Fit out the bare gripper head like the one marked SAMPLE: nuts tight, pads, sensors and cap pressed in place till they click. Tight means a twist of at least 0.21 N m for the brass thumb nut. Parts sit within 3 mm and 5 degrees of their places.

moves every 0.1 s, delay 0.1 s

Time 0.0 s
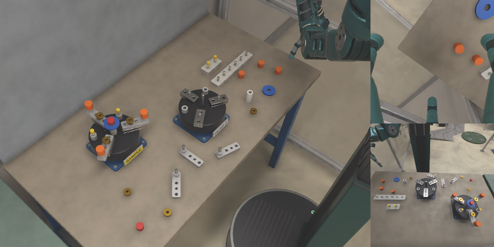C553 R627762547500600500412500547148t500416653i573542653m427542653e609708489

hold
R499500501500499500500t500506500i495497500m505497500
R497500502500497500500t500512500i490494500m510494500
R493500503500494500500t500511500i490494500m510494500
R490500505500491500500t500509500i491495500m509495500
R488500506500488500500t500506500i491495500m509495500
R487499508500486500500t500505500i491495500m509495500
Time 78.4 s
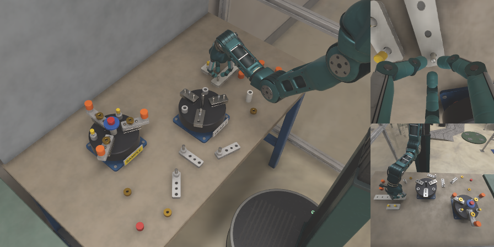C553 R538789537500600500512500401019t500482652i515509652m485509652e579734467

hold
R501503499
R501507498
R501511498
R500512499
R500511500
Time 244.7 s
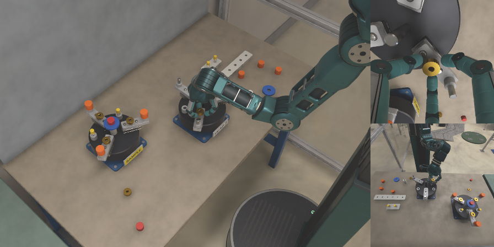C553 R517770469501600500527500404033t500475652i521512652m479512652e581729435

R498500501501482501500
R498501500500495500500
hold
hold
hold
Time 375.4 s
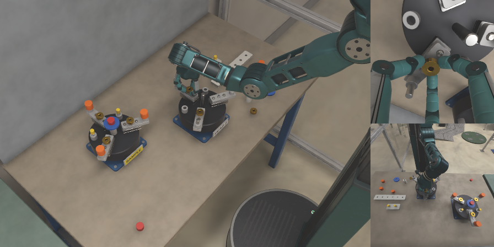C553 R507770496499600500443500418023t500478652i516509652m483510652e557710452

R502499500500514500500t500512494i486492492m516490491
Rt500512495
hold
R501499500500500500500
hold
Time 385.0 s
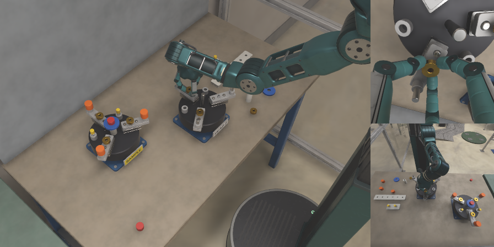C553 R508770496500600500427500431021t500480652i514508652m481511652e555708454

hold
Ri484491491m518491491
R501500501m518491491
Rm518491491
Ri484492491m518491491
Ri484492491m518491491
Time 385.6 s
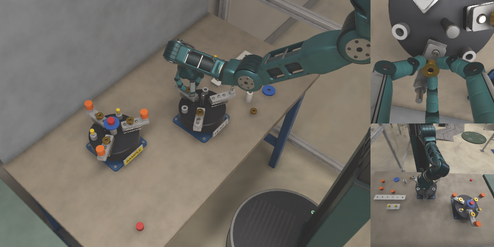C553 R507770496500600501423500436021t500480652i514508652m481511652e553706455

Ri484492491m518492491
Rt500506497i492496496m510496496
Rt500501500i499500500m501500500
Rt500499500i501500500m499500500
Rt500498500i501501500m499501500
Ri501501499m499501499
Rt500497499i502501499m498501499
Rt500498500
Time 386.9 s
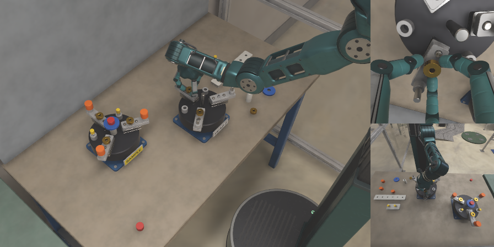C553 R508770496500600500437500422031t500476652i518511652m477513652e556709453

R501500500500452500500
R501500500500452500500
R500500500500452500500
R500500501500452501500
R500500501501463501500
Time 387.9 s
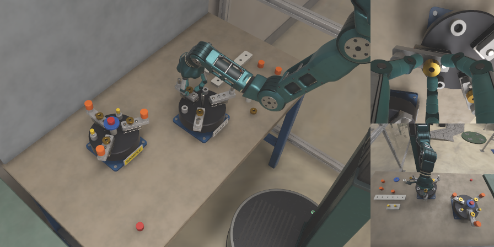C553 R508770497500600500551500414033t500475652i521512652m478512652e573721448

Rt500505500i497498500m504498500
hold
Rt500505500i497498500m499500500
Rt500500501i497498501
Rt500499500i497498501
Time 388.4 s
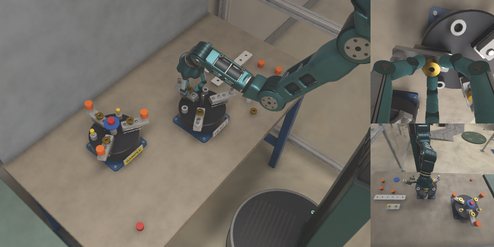C553 R508770497500600500550500414027t500479653i518510652m480512653e573721448

R500500500500503500500i496498500
R500500500500515500500t500502499i499499499
R499500500500529500500t500507498i494497497m506496498
R499500500500537500500t500511496i489493494m512493495
R499500500500539500500t500513494i484490490m517490491
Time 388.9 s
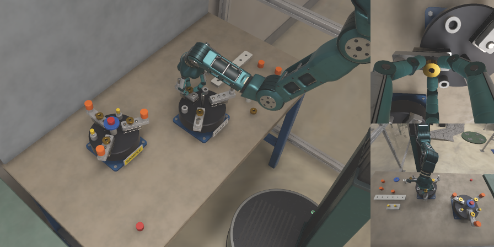C553 R508770497500600500531500405025t500481652i515509652m478512652e570720448

R499500500500538500500
R499500500500538500500i484491491m516491492
R498500501500538500500
R498499501500539499500
R498499501500539499500
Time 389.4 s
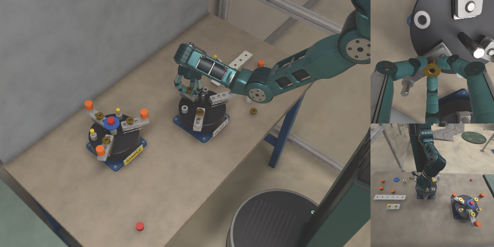C553 R508770497499600500463500407022t500483652i515508652m480512652e561713451

R498500502500536500500
R499499503500523500500
R499499503500509500500
hold
hold
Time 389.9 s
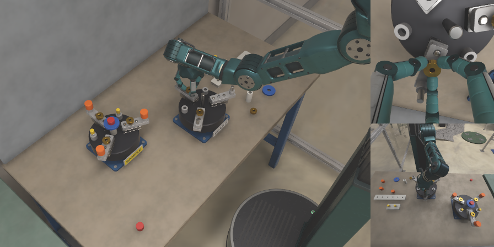C553 R508770496500600500424500435022t500483652i515509652m480512652e553705455

R500500501
hold
hold
hold
R500500500m516492493
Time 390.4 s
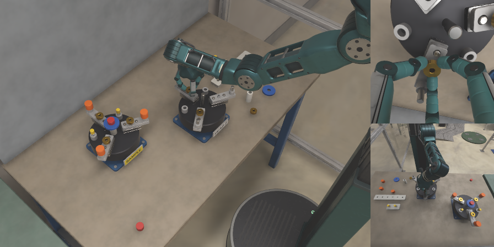C553 R508770496500600500424500435022t500483652i515508652m480512652e553706455

Rm516492493
Rm516492493
Rm517492492
Rm517492492
Rm517492492
Rm517492492
Rm517492492
Rm517492492
Rt500506497i491495495m510496496
Rt500501500i499499500m501500500
Rt500499500i501500500m499500500
Rt500499500i501501500m499501500
Rt500498500i502501500m499501500
Rt500497500m498501500
Ri502501500
hold
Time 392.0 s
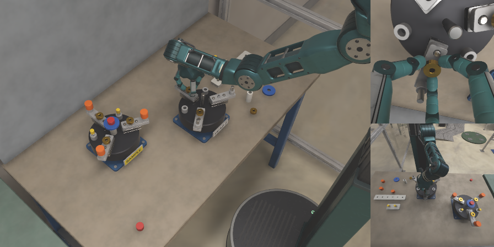C553 R508770496500600500424500435028t500479652i517510652m477513652e553706455

Rt500498500i503502500m501500500
Rt500498500i503502500m502499500
R500500500500491500500
R499500502500473500500t500499500
R499500503500459500500
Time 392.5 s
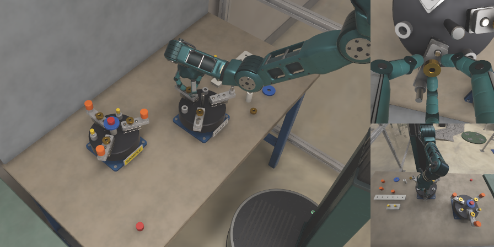C553 R508770496500600500430500428032t500476652i521512652m478513652e554707455

R500499502500453500500
R501500500500452500500
R501500499500452501500
R501500500500453501500
R501500500500453500500
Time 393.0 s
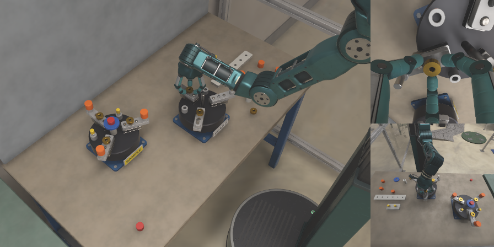C553 R507770497500600499508499400033t500476652i521512652m478513652e566717449

R499500501501461500500
R499500502501479501500
R499500501
hold
hold
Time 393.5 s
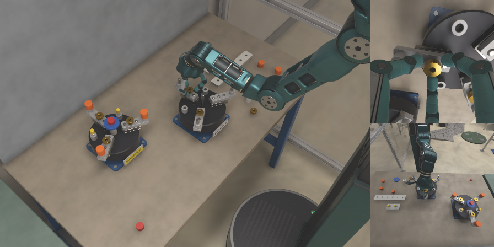C553 R507770497500600500550500414033t500476652i521512652m478513652e572721448

hold
Rt500501500i498499500m502499500
Rt500504500i496498500m504498500
hold
Rt500504500i496497500m501500500
Rt500504500i496497500
Rt500504501i500500499
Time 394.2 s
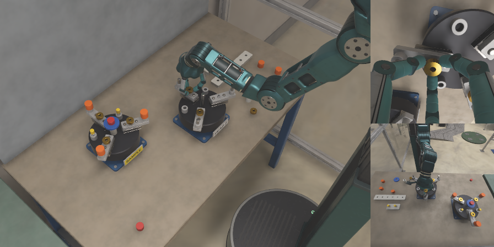C553 R507770497500600500550500413026t500480652i518510653m480512653e572721448

R500500500500502500500t500501500i497498499m503498499
R500500500500514500500t500505497i491495495m510494496
R500501500500528500500t500508495i486492493m514492493
R500500500500536500500i488493494m513493494
R499500500500538500500t500508496i487493494m513493494
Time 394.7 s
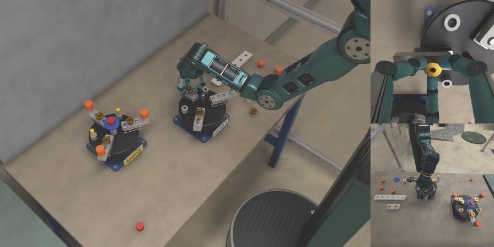C553 R507770497500600500525500403023t500482652i516509652m481511652e570720448

R499500500500538499500t500509496i486492493m515492493
R499499500500538499500t500510495i484491492m516491492
R498499501500539500500t500511495i483491491m517490491
R498499501500539500500
R498499501500538500500i483491491
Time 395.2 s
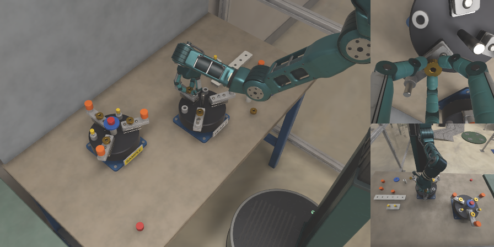C553 R508770497500600500457500410022t500483651i516509652m481511652e560713451

R498499501500536500500
R498499502500524500500
R498499502500510500500
hold
hold
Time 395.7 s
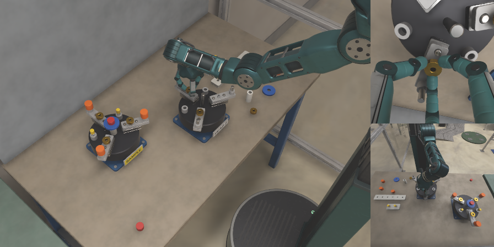C553 R508770497500600500423500436022t500483651i516509652m481511652e552705455

R500500501500500500500
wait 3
R500500500500500500500
hold
hold
Ri483491491m517491492
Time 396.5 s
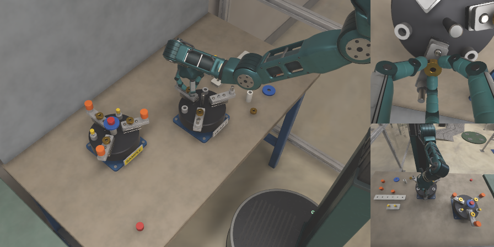C553 R508770497501600501423501436022t500483651i516509652m481511652e552705455

hold
Rt500505497i491495496m509496496
Rt500499500i500500501m501500500
Ri501500500m499500500
Rt500499500i501501500m499501500
Rt500498500i502501499m499501499
Rt500497500m498501500
Rt500498500i502501500m498501500
Rm499500500
R500500501500489501500t500498500i502501500m501500500
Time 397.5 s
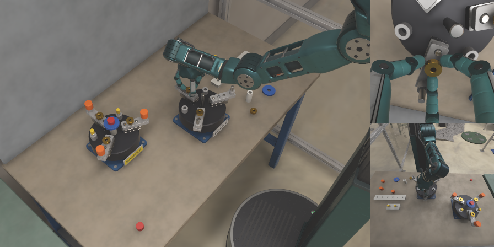C553 R508770497501600500423501436030t500478652i520511652m478513652e552705455

R498499502499471501500
R498500501499457500500t500498501
R499500500500452500500
R501501500501452500500
R501500501501453501500t500499500
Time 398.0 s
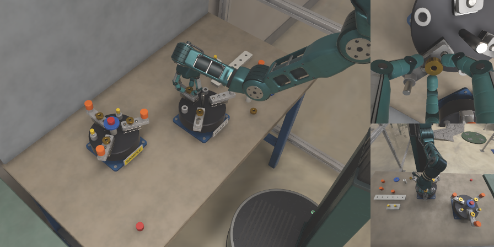C553 R507770497500600499475499403032t500476653i521512652m479512652e560713451

R501500501500452501500
R501500500500452500500
R500500500501463500500
R499500501501481500500
R498501500
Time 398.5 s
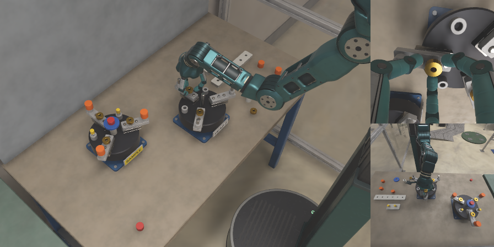C553 R507770497500600500549500413033t500475652i521512652m479512652e571721448

hold
hold
hold
Rt500503500i498499500m502499500
Rt500505500i496498500m504498500
Rt500505500
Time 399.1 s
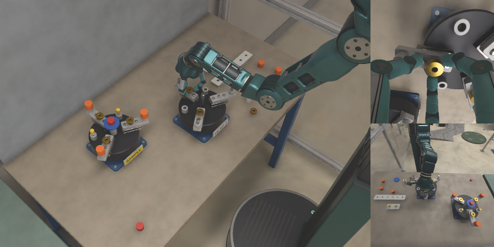C553 R506770497500600500550500414032t500476652i521512652m479512652e572721449

Rt500505500i501500500m501499500
Rt500505500m499500500
Rt500505500
Rt500503500
Rt500504497i493496497m507496497
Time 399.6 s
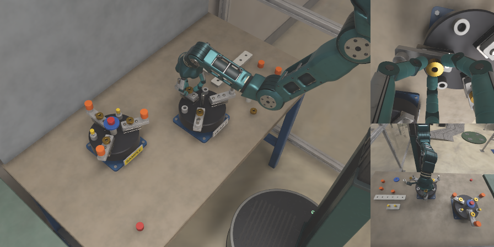C553 R506770497500600500550500414026t500484653i521512652m480512653e572721449

Rt500508495i487492494m513492494
Rt500512493i483490492m518490491
R500499500500503500500m516491492
R500499500500516500500t500511495i485491493
R500499500500529500500
R500499499500536500500
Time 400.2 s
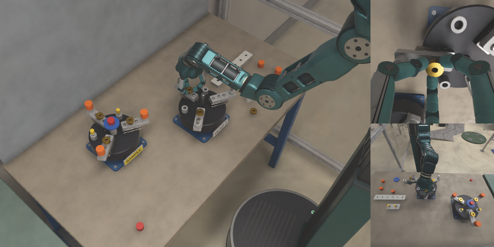C553 R507770497500600500536500407022t500485651i519511652m482510652e571720449

R500499499500538500500
R499499499500539500500
R498499499500539500500
R498499499500538500500
R498499499500538500500
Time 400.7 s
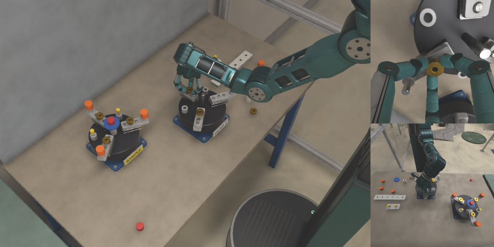C553 R507770498500600500469500405022t500485652i519511652m482510652e561714451

R497499499500539500500
R497499499500536500500i485490492m514491492
R497499499500523500500
Ri485490492m514491493
Ri485490492m514491493
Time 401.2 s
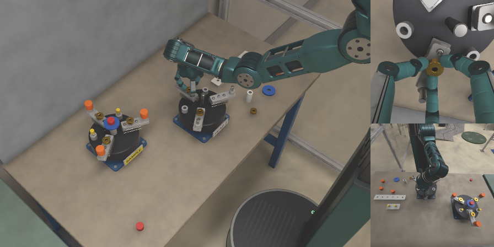C553 R508770497501600500423501436022t500484652i519511652m483510652e552705456

Ri485490492m514491493
R499500500500500500500i485489492m514490493
Ri485489492m514490492
Ri485489492m514490492
Ri486489492m514490492
R500500500500500500500i486489492m514490492
Ri486489492m514490492
Ri486489492m514490492
Ri486489492m514490492
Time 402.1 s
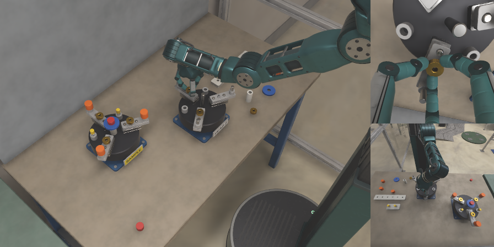C553 R508770497501600500423501436022t500485652i519511652m482510652e552704456

Rt500510495i486489492m513490492
Rt500505498i493495497m507495497
Rt500499500i500500501m501500500
Ri501500500m499500500
Rt500498500i501501500m499501500
Ri502501499m498501499
Rt500497500i503501500m497502500
Ri502501500
Rt500495500m499500500
Rt500496500i499500500
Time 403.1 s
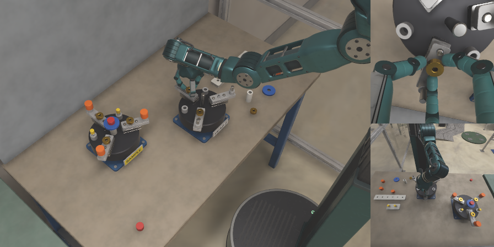C553 R508770497501600500423501436030t500480652i522513652m478512652e552704456

Rt500496500
R498500500500487501500
R496500500499469501500
R497499499499456501500
R499499499500452501500
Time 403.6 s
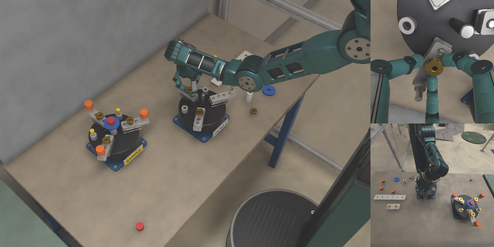C553 R507770497500600500438500422033t500475652i522513652m478512652e555708454

R501499500501452500500
R501500500501452500500
R500500500500452500500
R501501501500453500500
R500500500500465501500
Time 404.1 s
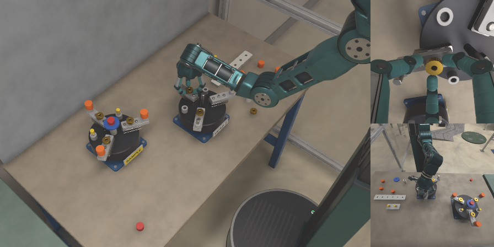C553 R506770497501600500520500402033t500475652i522513652m478512652e568718449

R499500498500483501500
hold
R499501498
hold
hold
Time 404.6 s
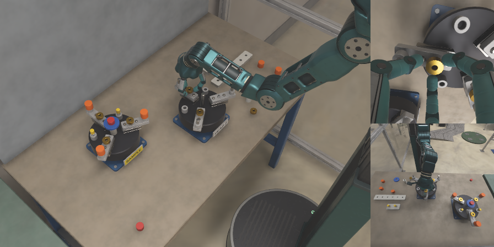C553 R506770497500600500550500414033t500475652i522513652m478512652e572721448

Rm499500500
Rt500504500m503498500
Ri501500500
Rt500504500
Rt500504500m503498500
Rt500504500m503498500
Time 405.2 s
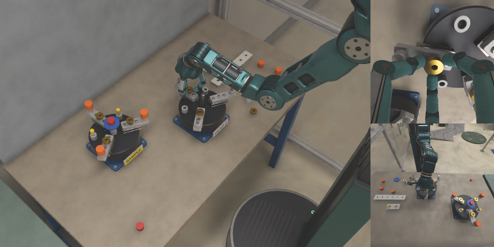C553 R506770496500600500550500413029t500480652i523513652m481511652e572721448

Rt500504500m503498500
Rt500499500m504498500
Rm504498500
R501500500500509500500t500503499i496498499m503498499
R501500500500525500500t500508497i492495497m506496496
R501500501500535500500
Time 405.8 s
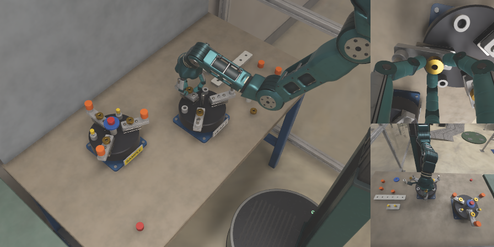C553 R506770496500600500546500411025t500481652i523513652m485509653e571720448

R501500501500538499500m507496496
R501500500500538499500t500508497i492495497m508495496
R501499499500538499500t500510496i490494496m510494495
R500499499500538500500i489494495m511494494
R500500499500539500500
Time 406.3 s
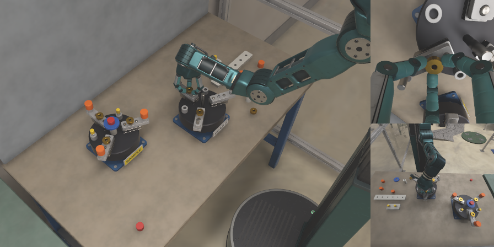C553 R506770497500600500481500402023t500482652i520512652m485509652e562715450

R499500498500538500500t500512495i488493495m512493494
R499499498500538500500t500513494i487493494m513492493
R499499498499528500500t500514493i486492493m514492492
R498499498499513500500
R498499497499503500500
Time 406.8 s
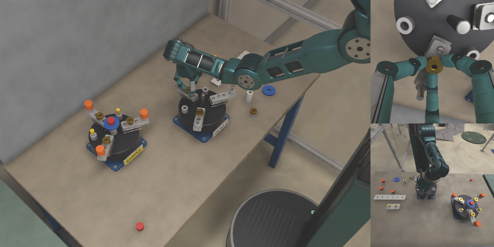C553 R507770497500600501425500433022t500482652i520512652m486508651e552705455

R498499497
R500500499500500500500
hold
hold
hold
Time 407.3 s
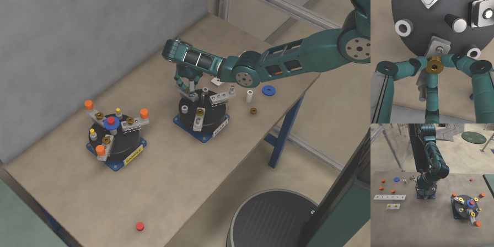C553 R507770498501600501423501436022t500483652i521512652m486508651e551704456

hold
R500500500500500500500
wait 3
Rt500509497i490495496m509495496
Rt500502499i497499499m502499499
Rt500499500i501500500m499500500
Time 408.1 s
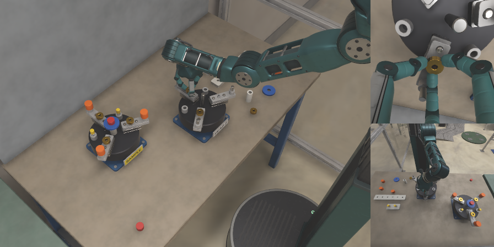C553 R507770498501600501423501436022t500483652i521512652m486508652e551703456

Rt500499500i501501500m499501500
Rt500498500i501501500m499501500
Rt500498500i502501500m498501500
Rt500497500i502501500
Rm498501500
Rt500497500i500500501m497502500
Ri499499500m497502500
R500499499499494500500t500498500i497499500
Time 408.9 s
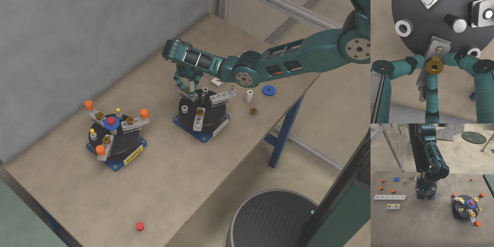C553 R507770498501600501423501436032t500477652i524514653m481511652e551703456

R498499498499476501500m498501501
R498500497499460501500
R499500497500453500500
R500499498500452500500
R500500499500452500500
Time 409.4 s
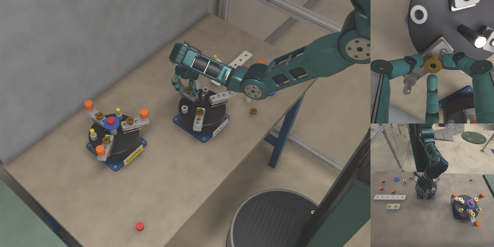C553 R506770496500600500470500405033t500476653i522513652m479512653e558712451

R501501501500452500500
R501501501500452501500
R501500500501458501500
R501499498501475501500
R501499497
